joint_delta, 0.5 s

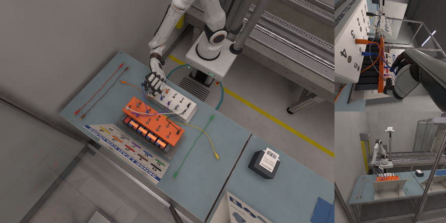R joints 44 20 137 -47 -92 -7, 579 -142 147, 91 -9 -41, 26 89 37, 12, tips 24 43 154, 25 91 157, 9 61 105, -14 57 94, -30 56 85. Torso joints 525. Base. Camera 942 165 1113, -32 -14 -94, -54 84 5

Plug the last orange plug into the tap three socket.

R418525472875513541499t500500500i500499500m500500500r500501500l500500500 B500500501
